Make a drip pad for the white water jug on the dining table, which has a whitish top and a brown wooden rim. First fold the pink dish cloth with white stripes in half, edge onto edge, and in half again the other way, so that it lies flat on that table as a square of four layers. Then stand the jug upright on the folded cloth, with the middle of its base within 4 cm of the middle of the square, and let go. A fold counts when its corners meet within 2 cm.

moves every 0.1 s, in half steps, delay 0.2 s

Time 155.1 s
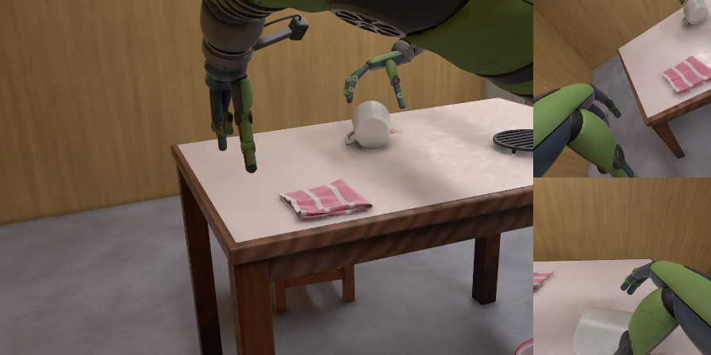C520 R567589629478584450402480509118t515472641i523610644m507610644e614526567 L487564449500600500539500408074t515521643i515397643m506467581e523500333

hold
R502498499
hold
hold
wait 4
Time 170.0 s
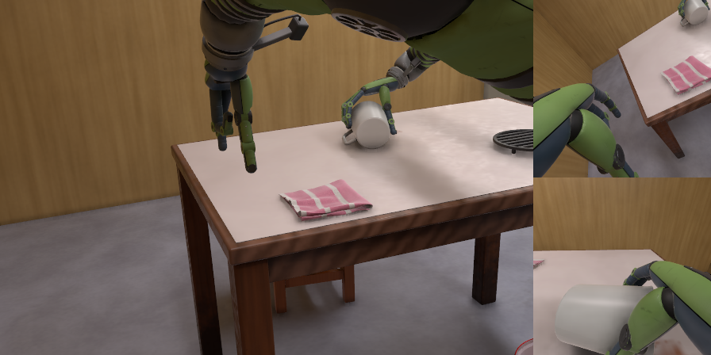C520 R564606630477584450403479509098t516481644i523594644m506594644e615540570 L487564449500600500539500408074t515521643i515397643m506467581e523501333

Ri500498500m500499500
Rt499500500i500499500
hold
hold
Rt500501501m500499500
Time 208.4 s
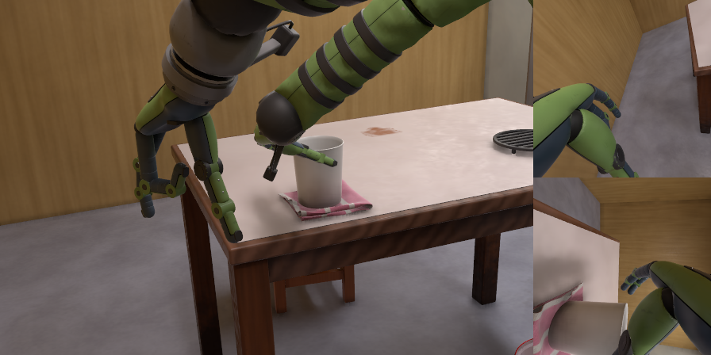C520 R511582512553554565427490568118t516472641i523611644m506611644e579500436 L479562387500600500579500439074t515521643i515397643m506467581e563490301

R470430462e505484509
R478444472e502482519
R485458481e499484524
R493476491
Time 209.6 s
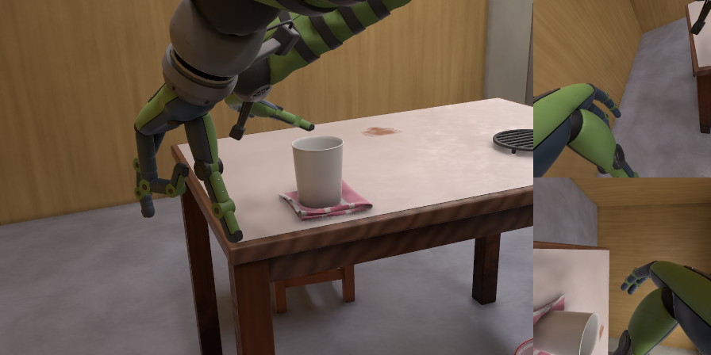C520 R503565502553554565428490568118t516472641i523611644m506611644e580496439 L479562387500600500579500439074t515521643i515397643m506467581e563491301

hold
hold
hold
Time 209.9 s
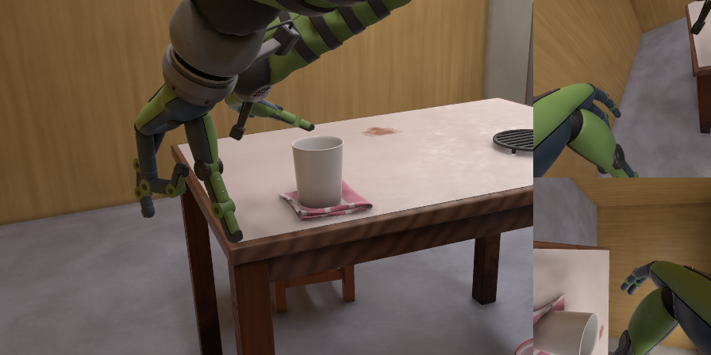C520 R503565502553554565428490568118t516472641i523611644m506611644e580496439 L479562387500600500579500439074t515521643i515397643m506467581e563491301

hold
hold
hold
hold
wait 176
done
